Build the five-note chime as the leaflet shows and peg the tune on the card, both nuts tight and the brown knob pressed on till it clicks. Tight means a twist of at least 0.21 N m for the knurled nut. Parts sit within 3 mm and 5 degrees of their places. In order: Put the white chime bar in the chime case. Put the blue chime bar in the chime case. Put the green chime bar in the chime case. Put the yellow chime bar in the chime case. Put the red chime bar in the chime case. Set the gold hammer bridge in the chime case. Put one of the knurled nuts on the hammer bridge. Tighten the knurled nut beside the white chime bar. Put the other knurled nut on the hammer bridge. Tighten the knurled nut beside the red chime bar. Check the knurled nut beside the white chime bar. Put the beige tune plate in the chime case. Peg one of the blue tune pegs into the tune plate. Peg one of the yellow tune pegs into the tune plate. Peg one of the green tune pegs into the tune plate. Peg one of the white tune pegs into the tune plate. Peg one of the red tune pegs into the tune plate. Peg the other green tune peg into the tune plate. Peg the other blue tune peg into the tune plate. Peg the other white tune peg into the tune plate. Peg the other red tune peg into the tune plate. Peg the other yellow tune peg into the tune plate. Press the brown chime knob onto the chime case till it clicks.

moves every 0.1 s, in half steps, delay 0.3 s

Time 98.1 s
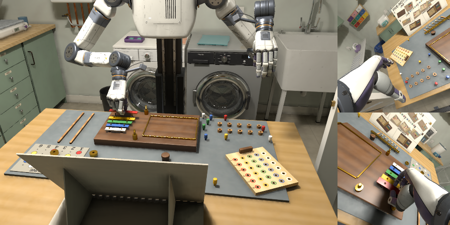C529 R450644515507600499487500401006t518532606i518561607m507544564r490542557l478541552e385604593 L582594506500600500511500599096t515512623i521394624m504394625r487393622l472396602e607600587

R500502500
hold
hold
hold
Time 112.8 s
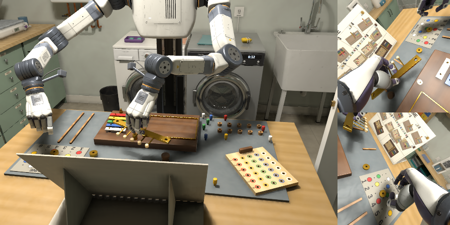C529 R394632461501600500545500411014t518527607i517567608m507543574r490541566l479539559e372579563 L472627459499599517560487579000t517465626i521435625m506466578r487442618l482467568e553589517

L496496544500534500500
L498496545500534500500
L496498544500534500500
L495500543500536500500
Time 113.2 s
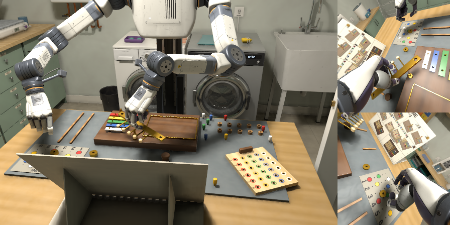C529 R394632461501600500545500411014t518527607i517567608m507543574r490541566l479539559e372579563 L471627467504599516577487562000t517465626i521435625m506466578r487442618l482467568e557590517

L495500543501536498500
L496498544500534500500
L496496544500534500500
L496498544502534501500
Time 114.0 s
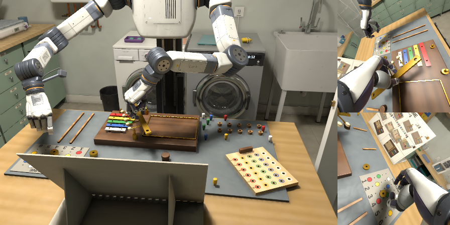C529 R394632461501600500545500411014t518527607i517567608m507543574r490541566l479539559e372579563 L470627485511599513597487519000t517465626i521435625m506466578r487442619l482467568e559590518

L499508543500530500500
L500512539500528500500
L500516532500522500500
L497514525500516500500
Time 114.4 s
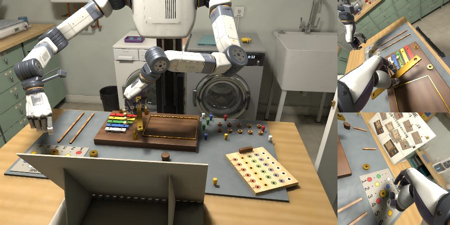C529 R394632461501600500545500411014t518527607i517567608m507543574r490541566l479539559e372579563 L469627493514599509599487495000t517465626i521435625m506466578r487442619l482467568e559590518

L497512518500510500500
L498508513500508500500
L500504507
L500500503502502501500
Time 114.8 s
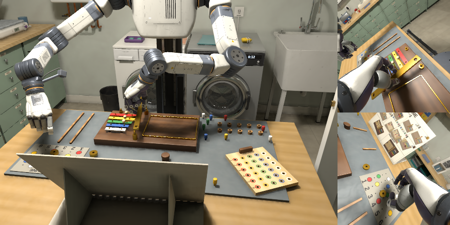C529 R394632461500600500545500411014t518527607i517567608m507543574r490541566l479539559e372579563 L469631499515599507597487481000t517465626i521435625m506466578r487442619l482467568e559592519

hold
L500498500500500500500
hold
hold
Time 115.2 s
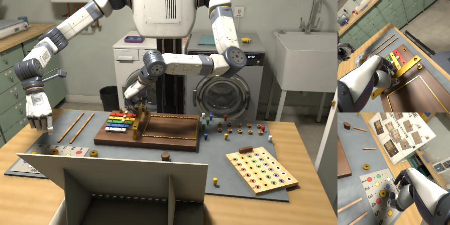C529 R394632461501600500545500411014t518527607i517567608m507543574r490541566l479539559e372579563 L469632501515599507597487478000t517465626i521435625m506466578r487442619l482467568e559592520

hold
L502500501499502502500
L502500501498502503500
L502502501497502505500
L502504501495502507500
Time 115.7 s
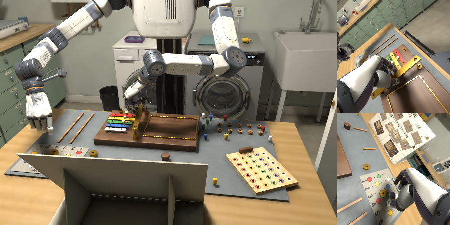C529 R394632461501600500545500411014t518527607i517567608m507543574r490541566l479539559e372579563 L469632501515599507597487478000t517465626i521435625m506466578r487442619l482467568e558592520

L503506502493504510500
L505508503492506511500
L505508503491504509500
L505506503493504507500
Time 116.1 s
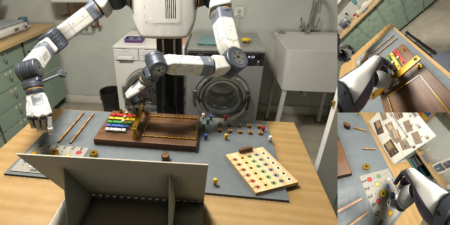C529 R394632461501600500545500411014t518527607i517567608m507543574r490541566l479539559e372579563 L469633501512599504597490476000t517465626i521435625m506466578r487442619l482467568e560593521

L503504502495504507500
L502502501497502505500
L502502501498502503500
hold
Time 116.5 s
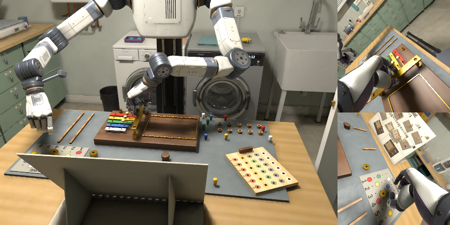C529 R394632461501600500545500411014t518527607i517567608m507543574r490541566l479539559e372579563 L470634501506600499596494474000t517465626i521435625m506466578r487442618l482467568e564595523

L500498500499500502500
L500498500499500502500
L500498500
hold
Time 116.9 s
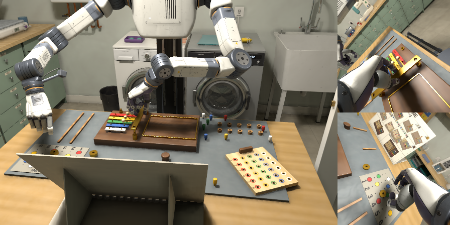C529 R394632461501600500545500411014t518527607i517567608m507543574r490541566l479539559e372579563 L470635501504600497596496472000t517465626i521435625m506466578r487442618l482467568e565596524

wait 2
L498502499500500503500
L498504499
L500506500
hold
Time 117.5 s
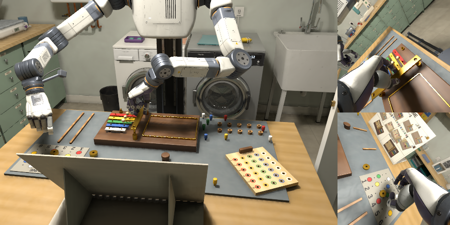C529 R394632461501600500545500411014t518527607i517567608m507543574r490541566l479539559e372579563 L470635501503600497596496472000t517465626i521435625m506466578r487442618l482467568e565596524

L500504500
L500504500
L500506500
L499506502
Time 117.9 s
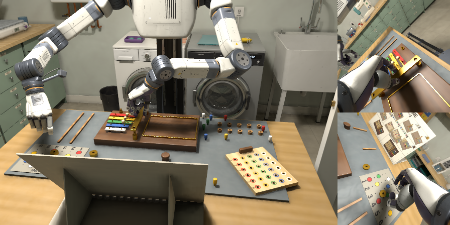C529 R394632461501600500545500411014t518527607i517567608m507543574r490541566l479539559e372579563 L470636501502600497596497472000t517465626i521435625m506466578r487442618l482467568e565596525

L499508502
L499508502
L502508501
L502508501
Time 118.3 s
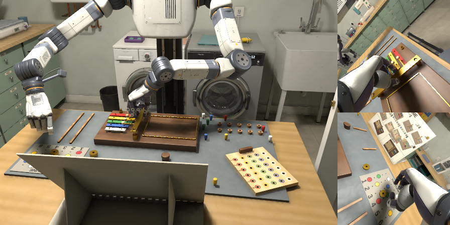C529 R394632461501600500545500411014t518527607i517567608m507543574r490541566l479539559e372579563 L470638501502600497596497472000t517465626i521435625m506466578r487442618l482467568e565597525

L500508500
L498508499
L500508500
L500506500
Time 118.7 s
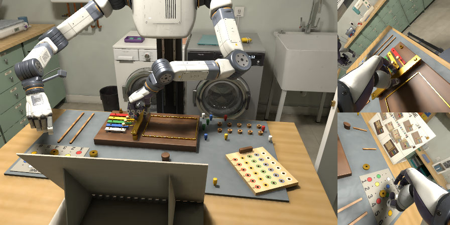C529 R394632461501600500545500411014t518527607i517567608m507543574r490541566l479539559e372579563 L470639501502600497596497472000t517465626i521435625m506466578r487442618l482467568e565597526

hold
L500500500
L502500501
hold
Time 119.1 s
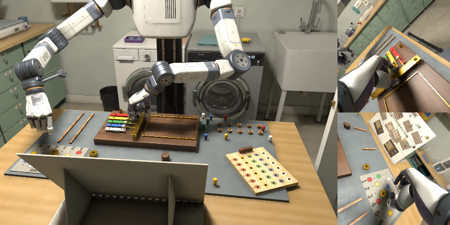C529 R394632461501600500545500411014t518527607i517567608m507543574r490541566l479539559e372579563 L470641501502600497596497472000t517465626i521435625m506466578r487442618l482467568e565598526

L500500500
L500502500
hold
hold
Lt495511499i500494500r501494499
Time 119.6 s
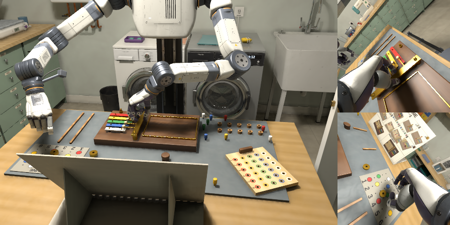C529 R394632461500600500545500411014t518527607i517567608m507543574r490541566l479539559e372579563 L470642501502600497596497472000t517466626i521435625m506466578r487442618l482467568e565598526

Lt497509498i499494499r502494499
L500500500t498508498i499494499r502494499
L500500500t498512499i499493499r500493500
Lt498506500i500494500r498495500
Lt498503501i501498501r498497501
Lt499499501i502502501
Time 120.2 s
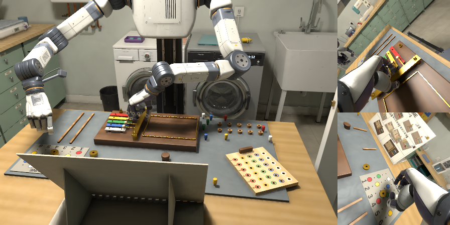C529 R394632461501600500545500411014t518527607i517567608m507543574r490541566l479539559e372579563 L470642501502600497596497472010t514473624i520430624m506466578r489436617l482467568e565598526

Li502506501
Li502506501
Li501505501
Li500501500
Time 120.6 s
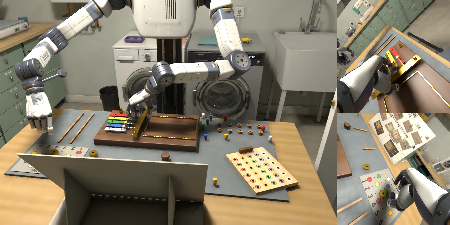C529 R394632461501600500545500411014t518527607i517567608m507543574r490541566l479539559e372579563 L470642501502600497596497472017t512479625i521426625m506466578r487432618l482467568e565598526

Li499497500
Li497494499
Rt500500501i500501502 Li497494499
Rt500494509i498509511 Li498494499
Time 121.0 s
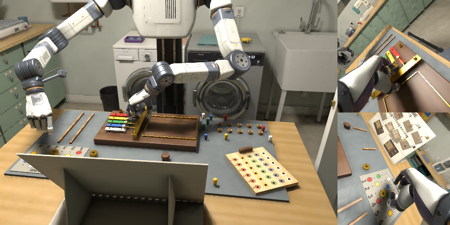C529 R394632461501600500545500411014t518527607i517567608m507543574r490541566l479539559e372579563 L470642501502600497596497472014t512478625i522432626m506466578r487432618l482467568e565598526

Rt500481517i497523517 Lt500497500i501499500r500501501
Rt501471516i498531513 Lt500496499i502502500r501502502
Rt499470507i500524505
Rt498481500 Lr501501502
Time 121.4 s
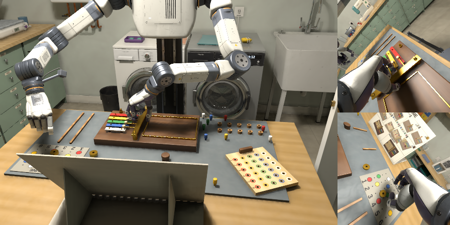C529 R394632461500600500545500411014t518526607i517568609m507543574r490541566l479539559e372579563 L470642501502600497596497472017t512478625i519426625m506466578r487432618l482467568e565598526

Rt497491498i500506498 Lt499499500i500501501
Rt498495499i500504499 Li500501501r500500501
Li500502501
Rt500514501i500490501
